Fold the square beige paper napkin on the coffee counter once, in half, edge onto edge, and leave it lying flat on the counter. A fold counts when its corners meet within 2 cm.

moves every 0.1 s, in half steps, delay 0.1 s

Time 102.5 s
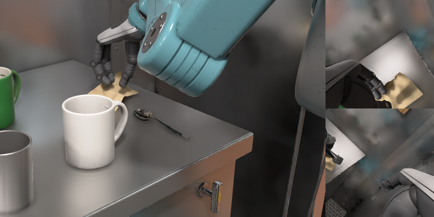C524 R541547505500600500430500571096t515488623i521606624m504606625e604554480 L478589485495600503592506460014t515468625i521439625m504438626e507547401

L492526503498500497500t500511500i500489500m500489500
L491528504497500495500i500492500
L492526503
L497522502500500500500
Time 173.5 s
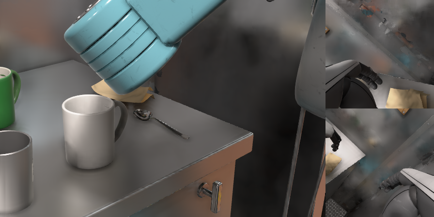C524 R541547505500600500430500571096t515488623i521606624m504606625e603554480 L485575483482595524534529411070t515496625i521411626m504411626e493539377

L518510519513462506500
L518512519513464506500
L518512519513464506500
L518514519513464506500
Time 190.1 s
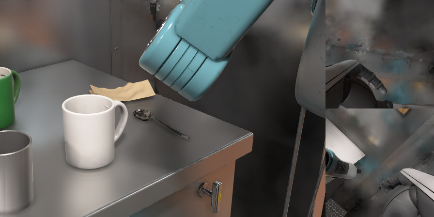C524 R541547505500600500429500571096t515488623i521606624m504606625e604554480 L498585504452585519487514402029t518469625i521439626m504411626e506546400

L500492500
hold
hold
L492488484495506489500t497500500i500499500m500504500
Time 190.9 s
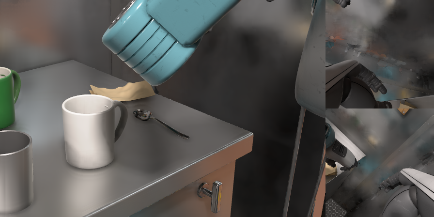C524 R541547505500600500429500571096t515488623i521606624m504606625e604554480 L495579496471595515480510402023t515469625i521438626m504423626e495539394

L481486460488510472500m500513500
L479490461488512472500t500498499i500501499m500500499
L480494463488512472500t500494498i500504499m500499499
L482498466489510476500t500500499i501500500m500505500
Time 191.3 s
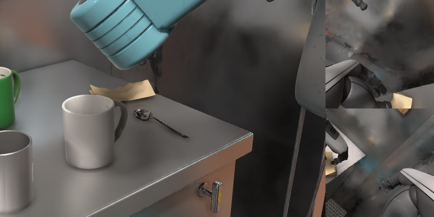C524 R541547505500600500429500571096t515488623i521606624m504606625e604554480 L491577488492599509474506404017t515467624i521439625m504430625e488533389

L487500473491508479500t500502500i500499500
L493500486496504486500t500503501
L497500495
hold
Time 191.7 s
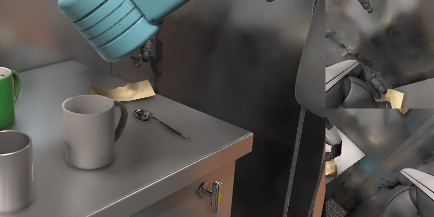C524 R541547505500600500429500571096t515488623i521606624m504606625e604554480 L490577484502600505471506405015t515468624i521438625m504438626e487531388

hold
L498506516503494501500t500499500i500501501m500501500
L498514533507486500500t500496499i500501500m500502499
L498530552511478498500t500499500i500501500m500501500
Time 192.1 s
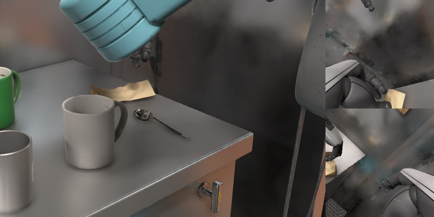C524 R541547505500600500430500571096t515488623i521606624m504606625e604554480 L490578487502600507475508403013t515467624i521439626m504439625e488533390

L498542559515472497500
L499550549516472499500
L501554531513476498500
L500548514507486500500
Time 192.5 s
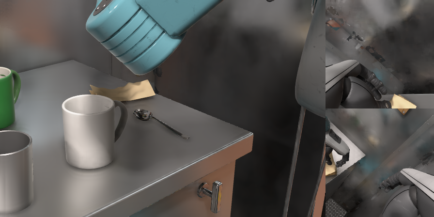C524 R541547505500600500430500571096t515488623i521606624m504606625e604554480 L489588497502598517494517402013t515467624i521439625m504439626e495539395

L500542507498494501500
L499536503491498501500
L501528504488500501500
L499518503486500500500
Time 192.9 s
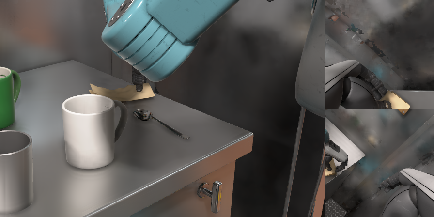C524 R541547505500600500430500571096t515488623i521606624m504606625e604554480 L489596498501599513497513401013t515467624i521439625m504439626e497540398

L502512503484500501500
L499504503487492502500
L499502506493482500500
L499500506497472499500
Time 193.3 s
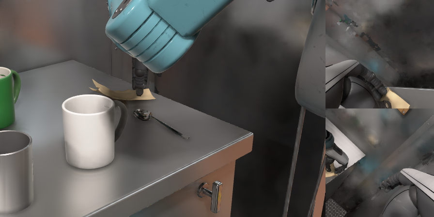C524 R541547505500600500430500571096t515488623i521606624m504606625e604554480 L489597499500600504503504400013t515467624i521439625m504439626e498540402

L499500506500466500500
L499500506501464502500
L497500507501462502500
L499500506500462500500
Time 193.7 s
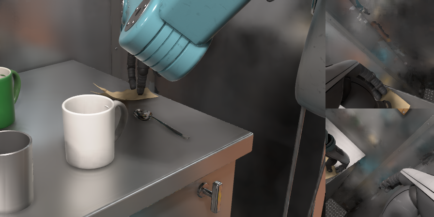C524 R541547505500600500430500571096t515488623i521606624m504606625e604554480 L489597500499600504528504404013t515467624i521439625m504439626e503543403

L499500506500464500500e522512512
L499500506500464500500
L499500506500464500500
L502500506500462500500
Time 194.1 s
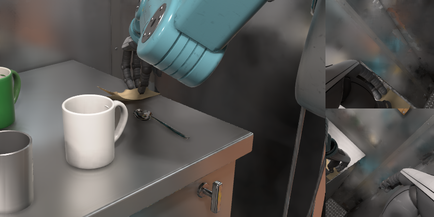C524 R541547505500600500430500571096t515488623i521606624m504606625e604554480 L488597501498600504553504415013t515467624i521439625m504439626e508546406

L501500504498462501500
L501500504498464501500
L499502503501466502500
L499502503501472502500
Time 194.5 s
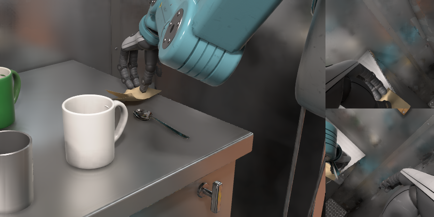C524 R541547505500600500430500571096t515488623i521606624m504606625e604554480 L488597502497600503573504432013t515467624i521439625m504439626e515547410

L499500503500478500500
hold
hold
hold
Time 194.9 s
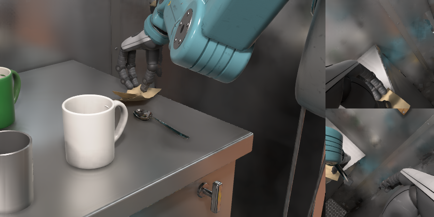C524 R541547505500600500430500571096t515488623i521606624m504606625e604554480 L488597502497600503580504440013t515467624i521439625m504439626e517547413

L500490500501500502500
L502480499
L502468499502508503500
L503464498504516507500
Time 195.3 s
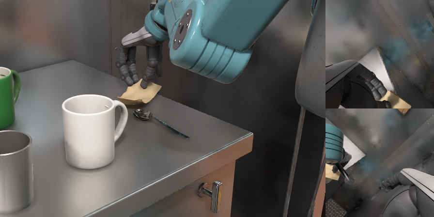C524 R541547505500600500429500571096t515488623i521606624m504606625e604554480 L488593502496600504578506438013t515467624i521439625m504439626e516548412

L503470501503518505500
L504482502501520502500
L502488503500528500500
L506494501500534500500
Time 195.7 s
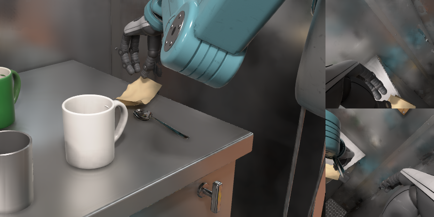C524 R541547505500600500429500571096t515488623i521606624m504606625e604554480 L489589502494600506567508426013t515467624i521439625m504439626e513547408

L506496501502538499500e466490477
L507498500502538499500
L507500500501538502500
L507500500501538502500
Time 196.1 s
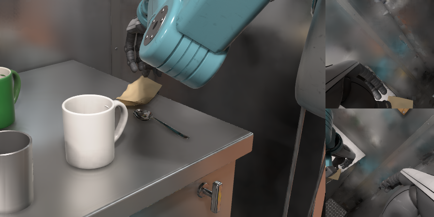C524 R541547505500600500429500571096t515488623i521606624m504606625e604554480 L491588503495600508544509411013t515467624i521439625m504439626e506545404

L506502498502538499500
L506500498502538499500
L506500498502540499500
L506500498500540500500
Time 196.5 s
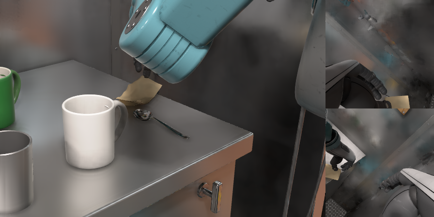C524 R541547505500600500429500571096t515488623i521606624m504606625e604554480 L492588502498599510517510402013t515467624i521439625m504439626e500542401

L506502498500538500500
L509500499502538499500
L508502497502538499500
L508502497500538500500
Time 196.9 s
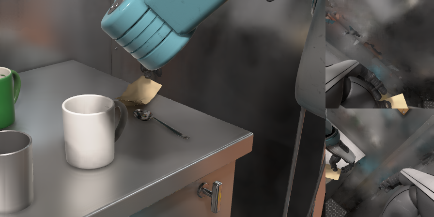C524 R541547505500600500429500571096t515488623i521606624m504606625e604554480 L494588502501599511490511401013t515467624i521439625m504439626e496537402

L508504497500538500500
L508506497502540499500
L507508496502540499500
L508508494499538498500
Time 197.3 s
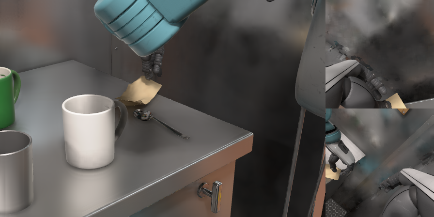C524 R541547505500600500430500571096t515488623i521606624m504606625e604554480 L495590501504599511462512408013t515467624i521439625m504439626e494535406

L508506497500538500500
L507506496500538500500
L507506496500534500500
L505504497502526499500
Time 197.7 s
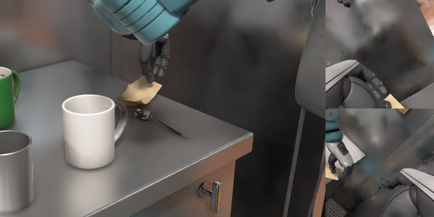C524 R541547505500600500430500571096t515488623i521606624m504606625e604554480 L497591500507599509439512421013t515467624i521439625m504439626e496532412

L502502499500514500500
L500500500
hold
hold
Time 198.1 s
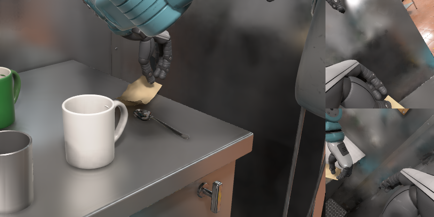C524 R541547505500600500430500571096t515488623i521606624m504606625e604554480 L498591500508599509435512425013t515467624i521439625m504439626e496531414

L498512501
L498522504
L501524504498500501500
L501520502497500502500
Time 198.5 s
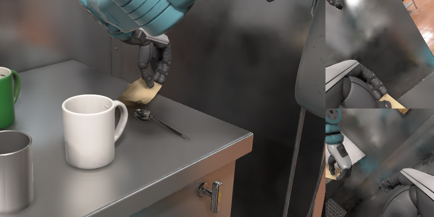C524 R541547505500600500430500571096t515488623i521606624m504606625e604554480 L497595501508599508435512425013t515467624i521439625m504439626e498532416

L501516502493500507500
L502510503489500512500
L505506504483500521500
L506506506480500528500
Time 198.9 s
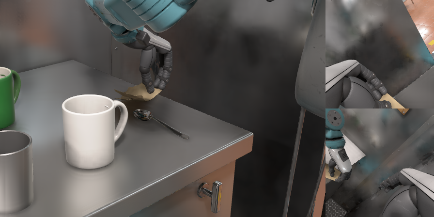C524 R541547505500600500430500571096t515488623i521606624m504606625e604554480 L497597501499600500434499425013t515467624i521439625m504439626e499530419

L506504506479498533500
L506504506481498532500
L504504502489498519500
L501502502
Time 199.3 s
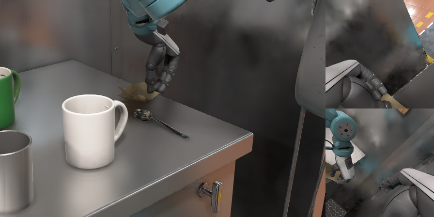C524 R541547505500600500429500571096t515488623i521606624m504606625e604554480 L498598501479597488438477425013t515467624i521439625m504439626e500528423

hold
L500498500500500500500
hold
L500500500
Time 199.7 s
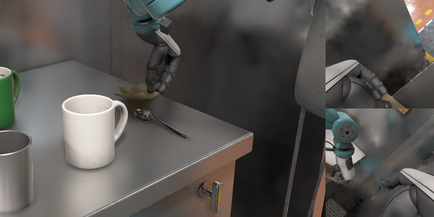C524 R541547505500600500430500571096t515488623i521606624m504606625e604554480 L498598501479597487438476425013t515467624i521439625m504439626e500528423

L500502500498500501500
L504504502492500513500
L505506504483498526500
L506506506481496529500
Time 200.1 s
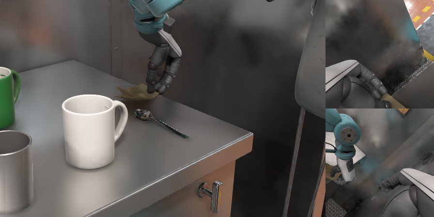C524 R541547505500600500430500571096t515488623i521606624m504606625e604554480 L498599501470594481441467427013t515467624i521439625m504439626e502527426

L505506504481496529500
L503508505481496525500e535476549
L502508503480496521500e543470553
L501504504484496516500
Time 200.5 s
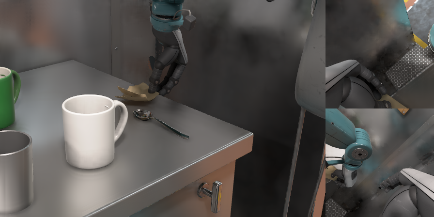C524 R541547505500600500430500571096t515488623i521606624m504606625e603554480 L498600502455583468451446431013t515467624i521439625m504439626e509522436

L501502502488496511500
hold
L499500498497500502500
hold
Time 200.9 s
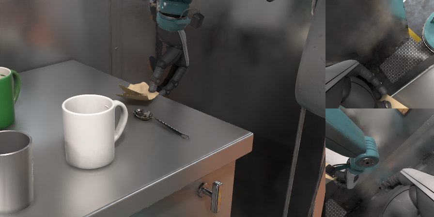C524 R541547505500600500430500571096t515488623i521606624m504606625e604554480 L498600502451579462455440434013t515467624i521439625m504439626e515520441

hold
Li501500500
L498500501505500497500
L500498500512502489500
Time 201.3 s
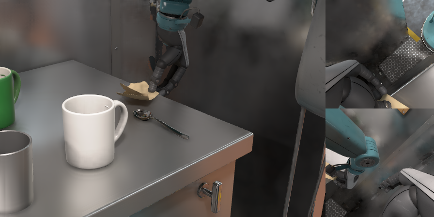C524 R541547505500600500429500571096t515488623i521606624m504606625e604554480 L498600502451579463454441433013t515468624i522439625m504439626e514520440

L498496497519504482500
L497494495524506474500i499500500
L497494495523506470500
L497492495522504468500
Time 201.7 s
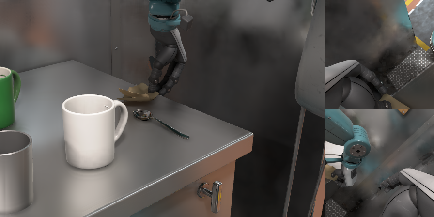C524 R541547505500600500429500571096t515488623i521606624m504606625e604554480 L498599502465591478444460428013t515468624i521439625m504439626e503524429

L495492496521504467500
L492494496521504467500
L491496494521502467500
L493496493519500468500
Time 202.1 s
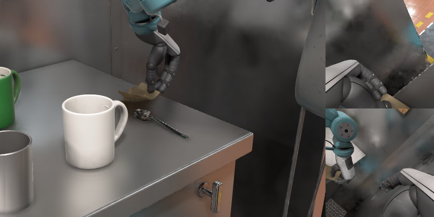C524 R541547505500600500429500571096t515488623i521606624m504606625e604554480 L498598501487599493435486425013t515467624i521439625m504439626e498527421

L493496493519500468500
L493496493523502470500
L493496493526502473500
L494498492524500479500
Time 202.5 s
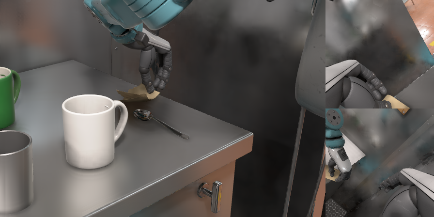C524 R541547505500600500429500571096t515488623i521606624m504606625e604554480 L497597500509599510435513425013t515467624i521439625m504439626e498531417

L496498493519498485500
hold
L498500501503500498500
hold
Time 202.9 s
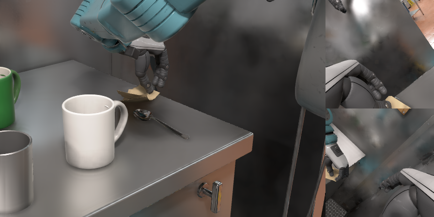C524 R541547505500600500429500571096t515488623i521606624m504606625e604554480 L497596500516597518437524427013t515467624i521439625m504439626e498533415

hold
hold
L497500499
L493500497503500498500
L488500496506500498500
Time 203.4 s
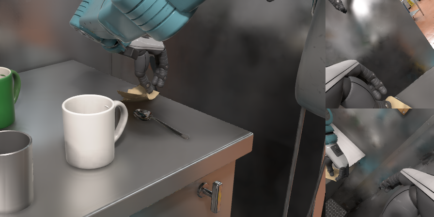C524 R541547505500600500429500571096t515488623i521606624m504606625e604554480 L496596500516597520437526427013t515467624i521439625m504439626e498533415

L482502495509500499500
L478500496507500500500
L475500495507500503500
L475500495505500504500
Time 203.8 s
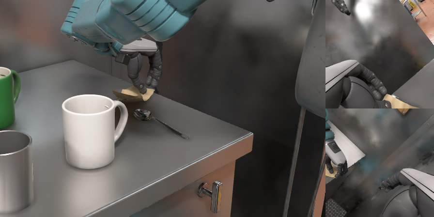C524 R541547505500600500429500571096t515488623i521606624m504606625e604554480 L492596499516596525436529429013t515467624i521439625m504439626e498533415

L477500494505500504500
L481500496505500504500
L484500498
hold
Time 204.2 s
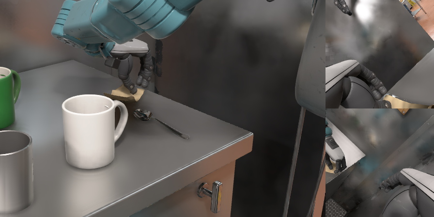C524 R541547505500600500430500571096t515488623i521606624m504606625e604554480 L487596498514595528436530429013t515467624i521439625m504439626e497532415

L498500501
hold
hold
L500488500499500503500
L498474501496500505500
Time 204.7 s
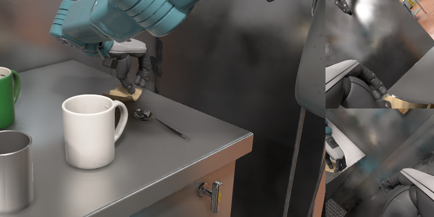C524 R541547505500600500429500571096t515488623i521606624m504606625e604554480 L487596499514595528436530429013t515467624i521439625m504439626e497532414

L497458499490496507500e473490470
L494444494486490507500e463482462
L486436478483486507500e456478448
L476436456481482508500
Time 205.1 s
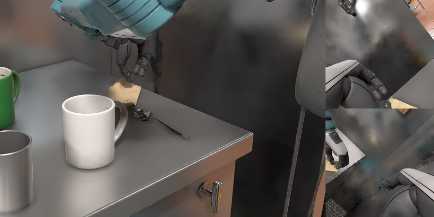C524 R541547505500600500429500571096t515488623i521606624m504606625e604554480 L486586497507598521438521425013t515467624i521439625m504439626e490529406

L468444435478476507500
L464452425479472504500
L469464429483472499500
L476474442486474497500
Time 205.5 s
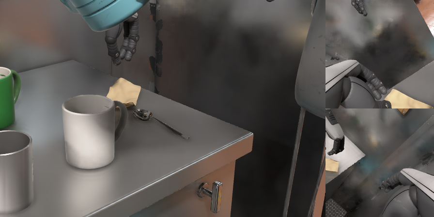C524 R541547505500600500429500571096t515488623i521606624m504606625e603554480 L479575483500600507452506413013t515467624i521439625m504439626e481523390

L487488466492482498500
L495496489
hold
hold
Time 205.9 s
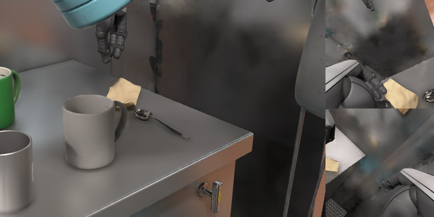C524 R541547505500600500429500571096t515488623i521606624m504606625e603554480 L476573477500600502461502408013t515467624i521439625m504439626e480522386

hold
L497492499499492498500t500503500i500497500m500497500
L493484497497482499500t500509500i500492500m500492500
L491476494498474501500t500514500i500487500m500487500
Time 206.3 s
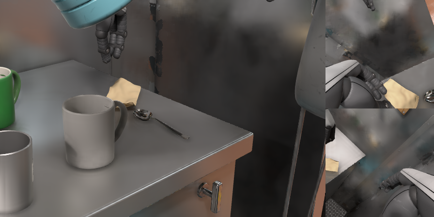C524 R541547505500600500429500571096t515488623i521606624m504606625e603554480 L476572477501600501465501406016t515469624i521438625m504437626e480522385

L491474494498470501500t500517500i500483500m500485500
L491476494498472501500t500518500i500482500m500483500
L492480496500478500500t500518500i500482500m500482500
L496488498500488500500t500518500i500483500m500481500
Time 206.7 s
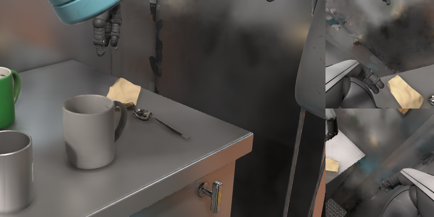C524 R541547505500600500429500571096t515488623i521606624m504606625e603554480 L474567476500600500484500401055t515488625i521417625m504418626e479520381

Lt500518499i500486500m500482499
L500500500t500516498i500486498m500484499
L500502500500500500500i500491499
Li500494499
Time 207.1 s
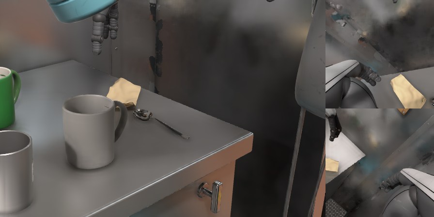C524 R541547505500600500429500571096t515488623i521606624m504606625e603554480 L474566475500600500487500401096t515510623i521398625m504396625e479520381

hold
hold
hold
hold
